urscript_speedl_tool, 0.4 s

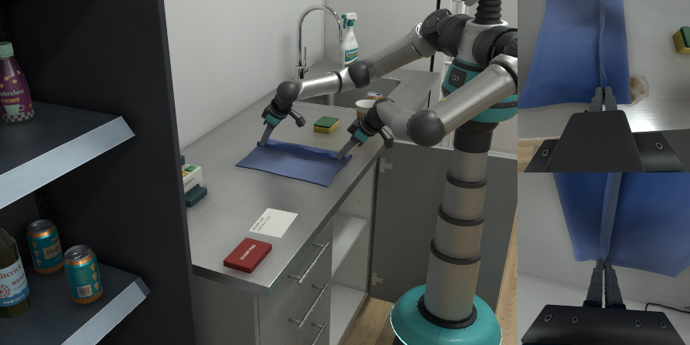R -8 732 1716, -35 87 36, -47 17 -87, 3. L 234 732 1587, -48 79 38, 42 -17 89, 5. Camera 1677, -1 44 90, 100 3 0

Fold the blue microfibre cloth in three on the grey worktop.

speedl(in_tool([0.010, 0.016, 0.016, 0.03, -0.02, 0.00]), a=5) # right
rq_move(255) # right
speedl(in_tool([-0.010, -0.014, 0.014, 0.04, 0.00, -0.08]), a=5) # left
rq_move(236) # left
